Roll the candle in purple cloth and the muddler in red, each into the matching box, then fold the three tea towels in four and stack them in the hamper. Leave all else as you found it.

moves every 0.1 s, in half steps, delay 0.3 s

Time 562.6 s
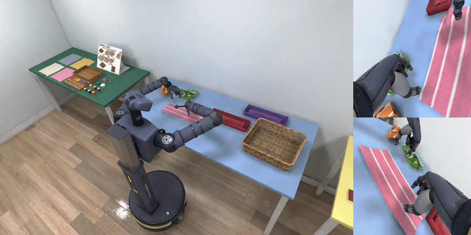C544 R497812589501599514499486599033t515513624i515580626m507543574r490540566l479539559e539747492 L472812639489599505402490481033t515487624i515420625m507457574r490460566l479461560e379783615

R475512512497468494500 L528510474494532497500
R476514510497470494500e489506529 L528512474497530497500
R476514510496470496500e491510527 L528514474497530497500
R478516512496470496500e493516524 L526516475497530497500
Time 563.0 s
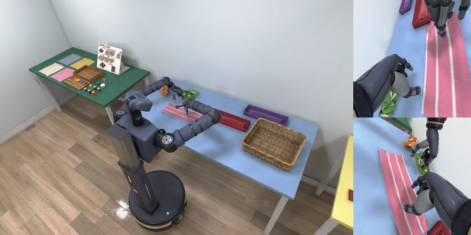C544 R492814591500599511475490596033t515513624i515580626m507543574r490540566l479539559e537746496 L478813634493600505400492506033t515487624i515420625m507457574r490460566l479461560e385785614

R478518512497470494500 L526518475497530497500
R479518510497472494500 L525518477496528499500
R480518509497474497500 L525518477496526499500e534498491
R480518509497476497500 L524518478499526499500
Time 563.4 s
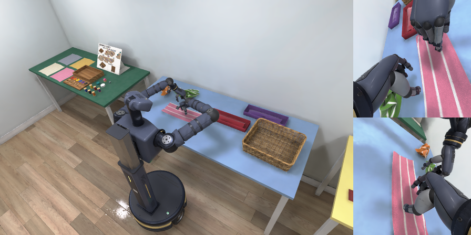C544 R487817594501600508453494588033t515513624i515580626m507543574r490540566l479539559e535748502 L484816628496600504404495528033t515487624i515420625m507457574r490460566l479461560e391787613

R480516509499476496500 L522518480499524499500
R482514507499478496500 L521516481497522497500
R485514507497480497500 L519516483497520497500
R487514507497482497500 L517514483499518499500
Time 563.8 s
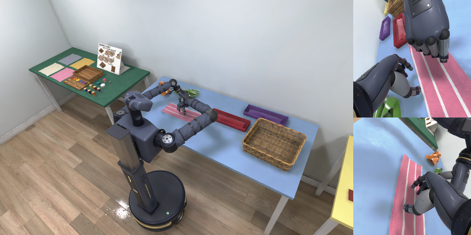C544 R482821596503600506437497577033t515513624i515580626m507543574r490540566l479539559e534754508 L490820623497600502412497548033t515487624i515420625m507457574r490460566l479461560e399787611

R486512506497486497500 L515512484499516499500
R492506503500492497500 L508508491
L503502497
L500500500500500500500
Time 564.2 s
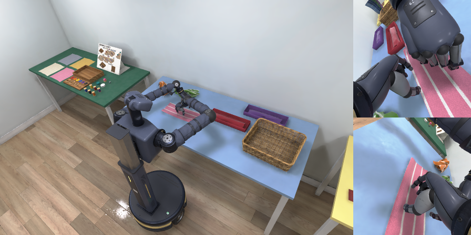C544 R479824598505600504425501567033t515513624i515580626m507543574r490540566l479539559e532759512 L494824619499600501420499561033t515487624i515420625m507457574r490460566l479461560e405788608

hold
R500502500
R500510500 L497508500
R500518500 L497518500
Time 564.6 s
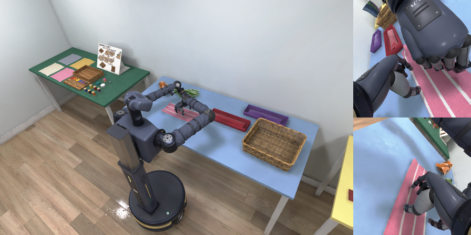C544 R478825598506600505423502564033t515513624i515580626m507543574r490540566l479539559e531760514 L495825618499600500423499564033t515487624i515420625m507457574r490460566l479461560e407788607

R501526501e497510506 L497528500
R501530501501500501500e499514504 L497530500
R499528501e499516504 L496526499501500501500
R500522500e499516504 L496522499
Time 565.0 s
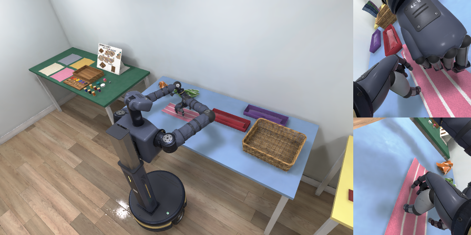C544 R478827598506600505423501564033t515513624i515580626m507543574r490540566l479539559e531761514 L495827618499600500423499564033t515487624i515420625m507457574r490460566l479461560e407789607

R500512500e500506500 L499512499
Re500500500 L500504500
hold
hold
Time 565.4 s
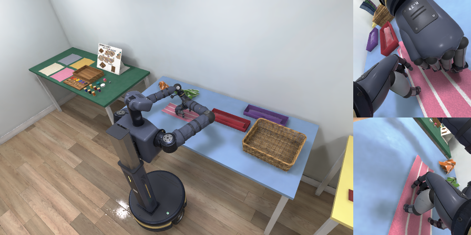C544 R478833598505600505423501564033t515513624i515580626m507543574r490540566l479539559e531764515 L494833618499600501423499564033t515487624i515420625m507457574r490460566l479461560e406792606

hold
R500502500 L500504500
R500506500 L500508500
L500510500
R500504500 L500510500
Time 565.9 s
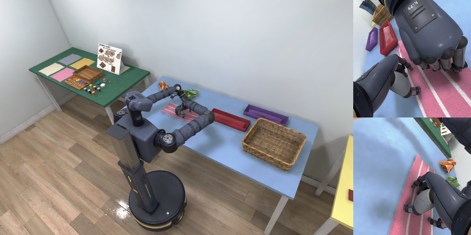C544 R478833598505600505423501564033t515513624i515580626m507543574r490540566l479539559e531764515 L494833618499600501423499564033t515487624i515420625m507457574r490460566l479461560e406792606

L499514499
R501506501 L499516501
hold
hold
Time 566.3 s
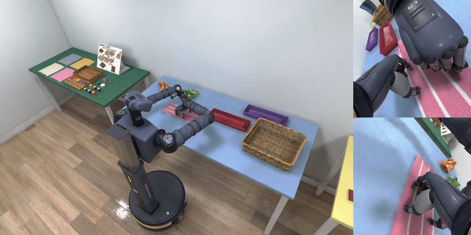C544 R478834598505600505423501564033t515513624i515580626m507543574r490540566l479539559e531765515 L494834618500600501423499564034t515487624i515420625m507457574r490460566l479461560e406793606

Rt500505500i500496500 Lt500495500i500504500
R501506501i500495500 Lt500494500i500505500
R501508501t500506500i500495500 L499514501
Rt501505500i501494500 Lt500495500i500505500
R501510501i501494500 Li500505500
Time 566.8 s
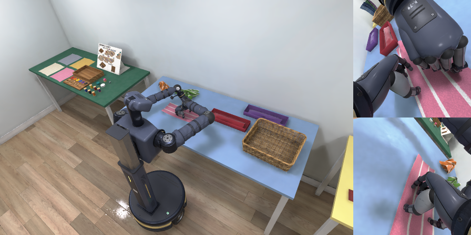C544 R478834598505600506423500564031t514514624i515578626m507543574r490540566l479539559e531765515 L494834618500600501423500564032t515486624i515421625m507457574r490460566l479461560e406793606

Rt501504500i500494500 Lt501496500
Rt501505500i500494500 Lt501496500i501504500
R503510500i500494500 Lt501496500i501504500
Rt501505500i501493500 Lt501496500
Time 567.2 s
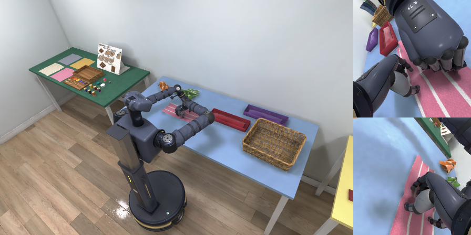C544 R478834599505600506423500564025t514518624i515573626m507543574r490540566l479539559e531765515 L494834618500600501423499564027t514482624i514424625m507457574r490460566l479461560e406793606

Rt501505500i501493500 L499516501t500496500i500504500
Rt500505500i500493500 Lt500496500
Rt500505500i500492500 Lt500495500i500504500
Rt501506500i501492500 Lt501495500
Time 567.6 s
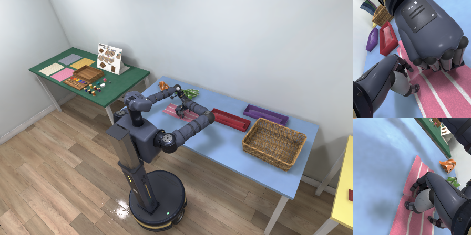C544 R478834599505600506423500564019t515521625i515567626m507543574r490540566l479539559e531765515 L494834618500600501423499564023t515479624i515426625m507457574r490460566l479461560e406793606

Rt500506500i501491499 Lt501495500i500504500
Rt500506500i501490499 Lt501495500i500504500
Rt500506500i501491499 Lt501495500
R503512500t500507499i501492498 Lt500495500i500504500
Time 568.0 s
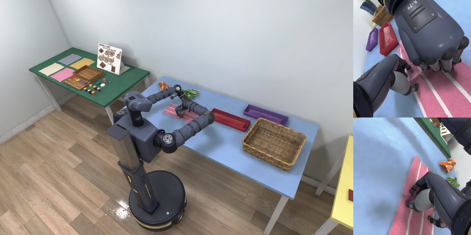C544 R478834599505600506423500564010t515527625i515560627m507543574r490540566l479539559e531765515 L494834618500600501423499564018t514476624i515428625m507457574r490460566l479461560e406793606

Rt501507499i501493498 Lt500495500i500504500
Ri501495499 Lt501495500i501504500
R501510501t502510497i502491497m500500498r500501498l500501499 Lt501495500i501505500
Rt502514496i502488495m500500497r500500497l501500497 Lt500495500
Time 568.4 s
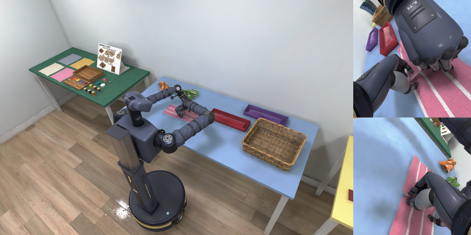C544 R478834598505600506423500564002t514531625i516552626m507543574r490540566l479539559e531765515 L494834618500600501423499564012t514471625i514431625m507457574r490460566l479461560e406793606

R501508501t502515496i502488495m500500497r500500497l501500497 Lt500495500i500504500
Rt502515496m500500497r500500497l501501497 Lt500495500i500504500
Rm500500497r500500497l501501498 L497516503t499495500i500505500
R501510499i501489496m500500497r500500497l500500498 Lt500494500i501506500
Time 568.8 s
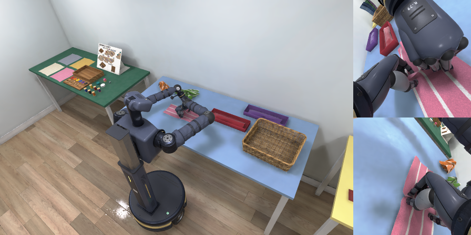C544 R478834599505600506423501564000t514531625i517548624m507543572r490540564l479539557e531765515 L494834618500600501423499564005t515466625i515434625m507457574r490460566l479461560e406793606

Rm500500497r500500497l500500498 Lt500493499i501507500
Rm500500497l500500498 L497516503i501506499
Rm500500497r500501497l500501498 Lt500489497i502512497m500500498r500500498l500499498
Rm500500497l500501498 L497514503t500487495i502514495m500500497r500500497l500500497
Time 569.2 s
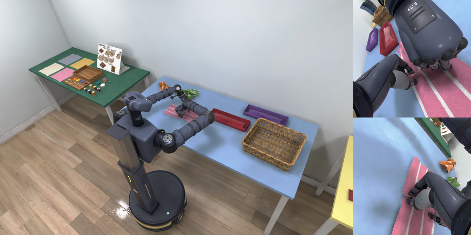C544 R478834598505600506423500564000t513533624i517549625m507543568r490540560l479540554e531765515 L494834618500600501423499564001t516463626i515436626m507457574r490460566l479461560e406793606

Rm500501498 Lm500500497r500500497l501500497
Rr500501499l500501499 Lt500489496i502512496m500500497r500500497l501500497
Rm500501499 Lm500500497r500500497
Rr500501499 Lm500500497r500500497l500500498
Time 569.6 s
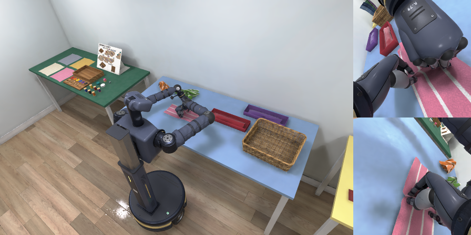C544 R478834598505600506423500564000t513533624i517549625m507544564r490541557l478541552e531765515 L494834618500600501423499564000t516458624i516441626m507457572r490460564l479461557e406793606

Rr500501499 Lm500500497r500500497l500500498
Rr499502499 Lm500500497l500500498
L499512504m500500497r500499497l500499498
R501500501499498501500 L499504504m500500497
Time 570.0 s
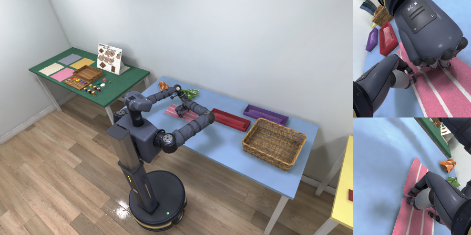C544 R478834598505600506423500564000t513533624i517549625m507545563r490542556l478542551e531765515 L494834618500600501423499564000t516458624i516441625m507456568r490460560l479461554e406793606

R501490501 L497494503l500499499
R500480500 L497480503m500499498r499499499l500499499
R499470499 L499470501
R499464499 L500464500r500499499l500499499
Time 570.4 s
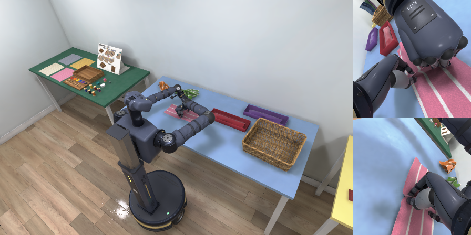C544 R478833598505600505423500563000t513534624i517549625m507545563r489543556l478542551e531765515 L494834618499600501423499564000t516457624i516441625m507456564r490459557l479460552e406793606

R500464500 L500466500499500501500r500499499
R500472500497500500500 L500472500
R500478500e499482499 L500476500r500499499
R500486500 L499486501
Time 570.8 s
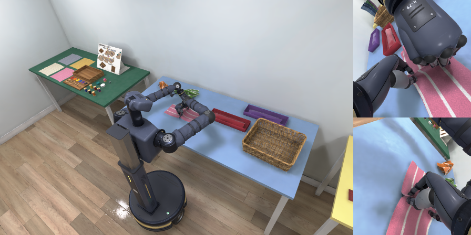C544 R478827598505600505423500563000t514534624i517549625m507545563r489543556l478542551e531763514 L494827618499600501423499564000t516457624i516441625m507455563r490458556l478458551e406790607

hold
hold
hold
hold
